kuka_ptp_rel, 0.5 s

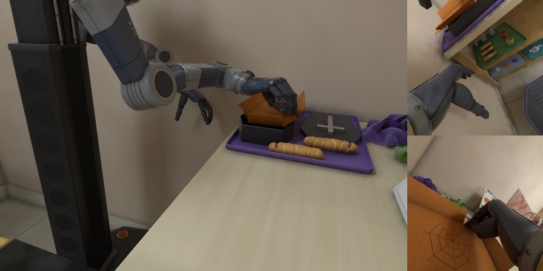R joints -38 31 -35 57 -62 -94 97, 519 53 877, 60 -33 -73, 64 -34 69, 0, tips 16 44 122, 20 56 125, 4 55 125, -12 56 121, -27 58 109. L joints 0 -54 19 119 40 -35 -39, 209 261 762, 0 0 -100, -100 9 0, 96, tips 15 12 123, 21 -106 124, 4 -106 125, -13 -107 122, -28 -104 102. Torso joints 609. Base. Camera 423 -705 1102, -16 91 -38, 98 18 2

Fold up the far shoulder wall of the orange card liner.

R: PTP_REL {A1 1.48, A2 -1.05, A3 1.06, A4 4.24, A5 2.11, A6 1.21, A7 -3.39}
